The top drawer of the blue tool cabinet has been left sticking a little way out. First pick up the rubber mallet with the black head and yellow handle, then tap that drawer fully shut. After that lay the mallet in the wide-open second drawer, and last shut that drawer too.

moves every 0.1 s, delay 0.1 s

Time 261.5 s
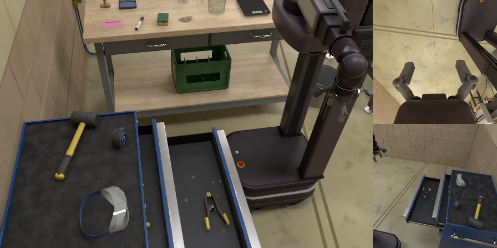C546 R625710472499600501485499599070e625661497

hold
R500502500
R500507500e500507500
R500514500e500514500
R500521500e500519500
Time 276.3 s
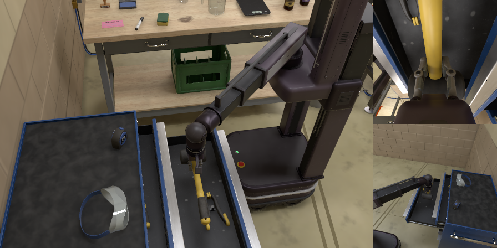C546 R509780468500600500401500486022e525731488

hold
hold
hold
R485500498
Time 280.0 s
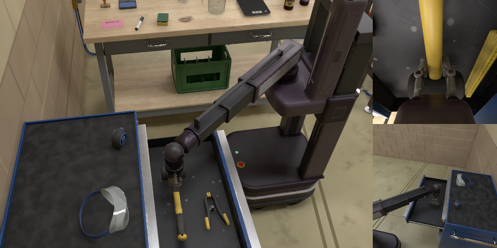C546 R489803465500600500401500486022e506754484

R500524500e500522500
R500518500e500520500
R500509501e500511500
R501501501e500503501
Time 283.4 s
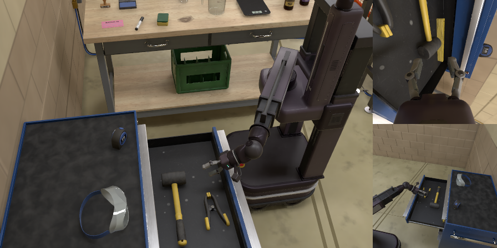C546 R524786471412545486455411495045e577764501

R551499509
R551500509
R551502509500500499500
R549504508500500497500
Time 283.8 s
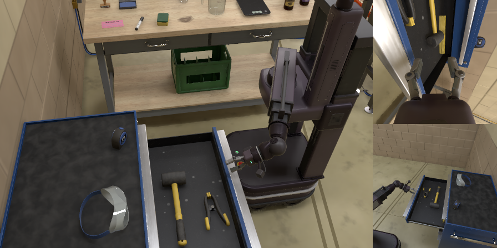C546 R547784474410542486458409495045e597764506

R538510507501501493500
R526515504502501491500
R513511502502500493500
hold
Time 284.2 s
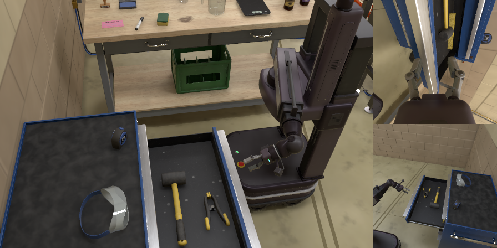C546 R563788477414549487452413495045e609764509

hold
hold
R500508500501500494460
R500516500502500488460
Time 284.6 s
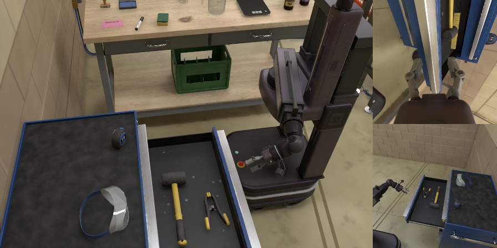C546 R564789477415551487450414494045e609764509

R499519500503500485460
R498520499503500484464
R492520499503500484500
R486519498502500485500
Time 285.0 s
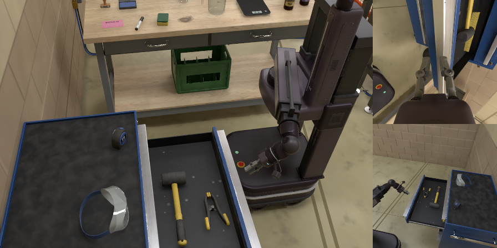C546 R564796477427567489433426491011e604764507

R482511497501500491500
R478504496
R473500495500500499500
R467500494
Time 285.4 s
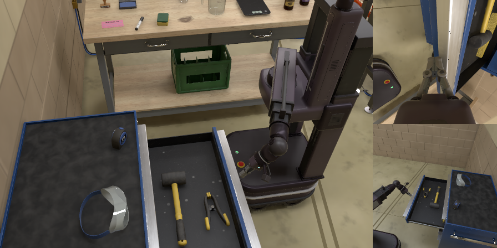C546 R557801476437577490424436489000e594764505

R458500493
R454500492
R452499492
R452499491
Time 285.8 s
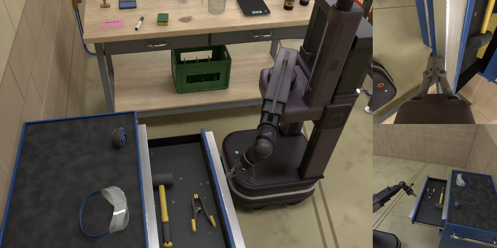C546 R541802474438578490423437489000e580764502

R452499491
R452499491
R452499491
R452499491
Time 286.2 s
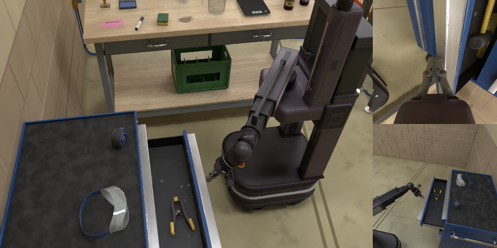C546 R520802470438578490423437490000e563764497

R452499491
R452499491
R452499491
R452499491
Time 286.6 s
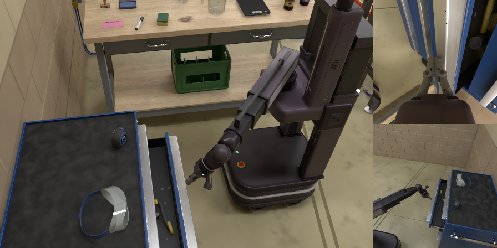C546 R498802467438578490423437489000e540764492

R454499492
R458500492
R465500493
R472500495
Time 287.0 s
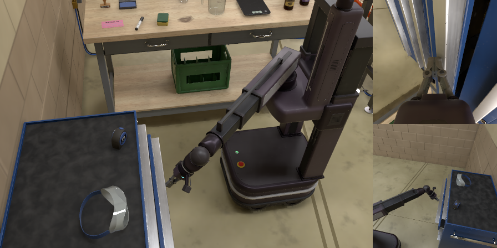C546 R481802464438578490423437489000e527764489

R479499496
R485499497
R491499498
hold
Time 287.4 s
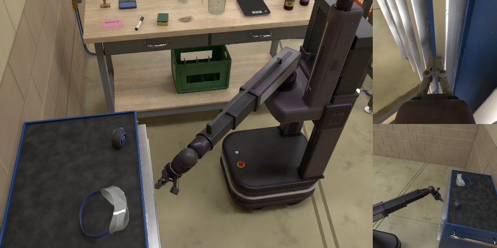C546 R471802463438578490423437489000e518764486

R510500502
R520500504
R517500503
R506500501
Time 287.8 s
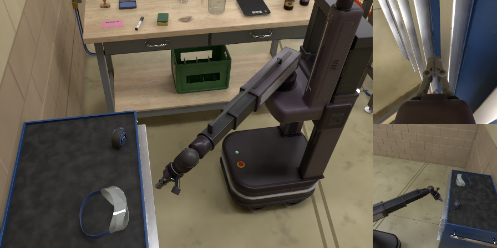C546 R474801463438577490423437490000e521764487

hold
hold
R513500502500500500540
R527500504500500500540
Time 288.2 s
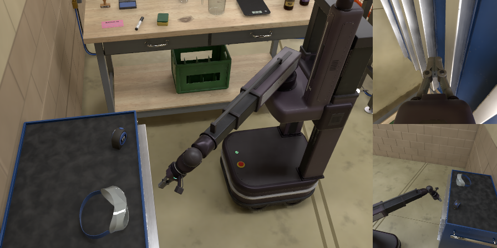C546 R476801463438577490423437490000e522764488

R541500507500500501540
R548500509500500500540
R544500508500500500540
R532499506500500500540
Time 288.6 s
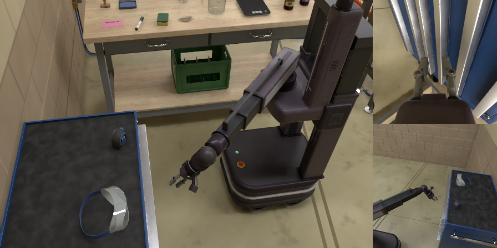C546 R492802466437577490424436490030e537764491

R516501503
R505501500
hold
hold
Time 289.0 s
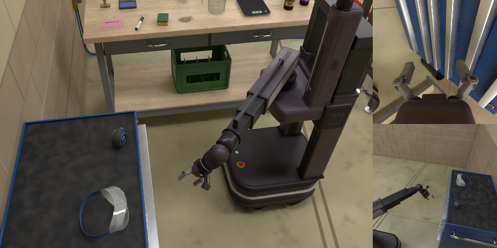C546 R501801467437577490424436490070e545764493

hold
hold
hold
hold
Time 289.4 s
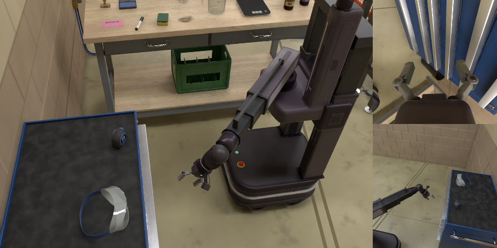C546 R500801467437577490423437490070e545764493

hold
hold
hold
hold
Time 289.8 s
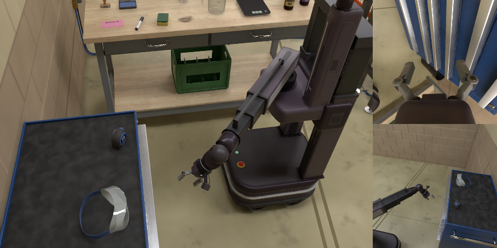C546 R500801467437577490423437490070e545764493

done
